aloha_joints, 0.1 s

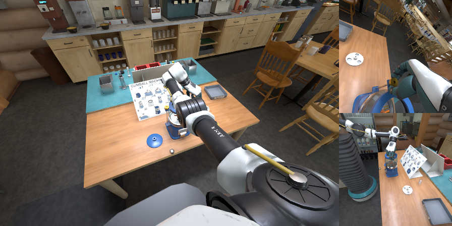R joints 61 9 25 -29 -104 115, 555 -427 287, 0 0 -100, -59 -81 0, 22, tips 15 28 125, 24 65 126, 7 65 126, -10 40 66, -21 39 60. Torso joints 458. Base. Head -25 48. Camera 64 -37 839, 61 -28 -75, -42 -91 0
[1.065, 0.159, 0.443, -0.506, -1.807, 1.999, 0.23, 0.015, 0.028, 0.125, 0.024, 0.065, 0.126, 0.007, 0.065, 0.126, -0.010, 0.040, 0.066, -0.021, 0.039, 0.060, 0.458, 0.000, 0.000, 0.000, -0.435, 0.838]

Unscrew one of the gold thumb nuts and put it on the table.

[1.047, 0.158, 0.478, -0.511, -1.809, 1.970, 0.06, 0.015, 0.031, 0.124, 0.023, 0.063, 0.125, 0.007, 0.061, 0.125, -0.010, 0.040, 0.066, -0.021, 0.039, 0.059, 0.458, 0.000, 0.000, 0.000, -0.432, 0.839]
